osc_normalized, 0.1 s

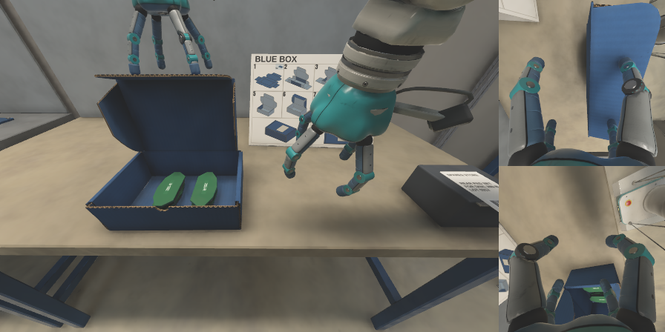R 379 -111 939, 24 4 -97, -37 93 -6, 90, tips 0 -52 123, 52 0 123, 0 52 123, -52 0 123. L 538 142 1057, -1 -1 -100, -71 -70 1, 126, tips 0 72 123, 73 0 123, 0 -73 123, -72 0 123. Base. Head 0 36. Camera 164 0 1089, 81 0 -59, 0 -100 0

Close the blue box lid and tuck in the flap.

[0.006, -0.077, -0.007, -0.029, 0.017, 0.098, -0.43, 0.000, 0.000, 0.000, 0.000, 0.000, 0.000, 0.000, 0.000, 0.000, 0.000, 0.000, 0.000, 0.000, 0.000, 0.000, 0.000, 0.000, 0.000, -1.00, 0.000, 0.000, 0.000, 0.000, 0.000, 0.000, 0.000, 0.000, 0.000, 0.000, 0.000, 0.000, 0.000, 0.000, 0.000, 0.000, 0.000]
